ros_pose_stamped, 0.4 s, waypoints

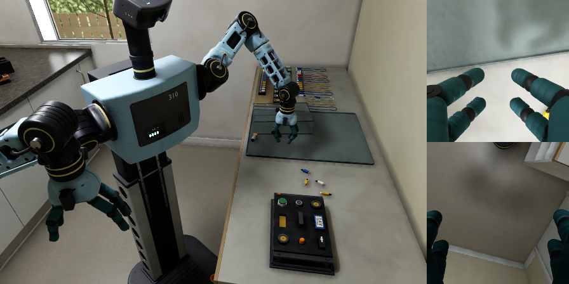R 329 -333 419, 0 0 -100, 57 82 0, 112, tips 19 -66 131, 19 66 131, -19 66 131, -19 -66 131. L 193 532 116, 0 0 -100, 89 45 0, 27, tips 19 21 131, 19 -22 131, -19 -21 131, -19 22 131. Base. Camera 800 -414 881, -61 54 -58, 69 72 -5
right_pose: {position: {x: 0.3291, y: -0.3334, z: 0.4189}, orientation: {x: 0.300, y: 0.954, z: -0.001, w: 0.001}}
right_gripper: {position: 0.1117}
right_thumb: {thumb_x: 0.0186, thumb_y: -0.0659, thumb_z: 0.1311}
right_index: {index_x: 0.0186, index_y: 0.0658, index_z: 0.1312}
right_middle: {middle_x: -0.0186, middle_y: 0.0658, middle_z: 0.1312}
right_ring: {ring_x: -0.0186, ring_y: -0.0657, ring_z: 0.1312}
left_pose: {position: {x: 0.1933, y: 0.5325, z: 0.1157}, orientation: {x: 0.524, y: 0.852, z: 0.002, w: 0.001}}
left_gripper: {position: 0.0269}
left_thumb: {thumb_x: 0.0185, thumb_y: 0.0214, thumb_z: 0.1308}
left_index: {index_x: 0.0186, index_y: -0.0217, index_z: 0.1312}
left_middle: {middle_x: -0.0186, middle_y: -0.0214, middle_z: 0.1312}
left_ring: {ring_x: -0.0186, ring_y: 0.0217, ring_z: 0.1310}
base: {forward: 0.0000, left: 0.0000, turn_left: 0.000}

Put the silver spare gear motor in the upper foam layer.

right_pose: {position: {x: 0.3284, y: -0.3336, z: 0.4194}, orientation: {x: 0.300, y: 0.954, z: 0.000, w: 0.001}}
right_thumb: {thumb_x: 0.0186, thumb_y: -0.0658, thumb_z: 0.1312}
right_index: {index_x: 0.0186, index_y: 0.0657, index_z: 0.1312}
right_middle: {middle_x: -0.0186, middle_y: 0.0657, middle_z: 0.1312}
left_pose: {position: {x: 0.0273, y: 0.5629, z: 0.1101}, orientation: {x: 0.561, y: 0.828, z: 0.000, w: 0.001}}
left_thumb: {thumb_x: 0.0185, thumb_y: 0.0213, thumb_z: 0.1311}
left_index: {index_x: 0.0186, index_y: -0.0220, index_z: 0.1312}
left_middle: {middle_x: -0.0186, middle_y: -0.0207, middle_z: 0.1312}
left_ring: {ring_x: -0.0186, ring_y: 0.0211, ring_z: 0.1312}
base: {forward: -0.0001, left: 0.0002, turn_left: 0.000}
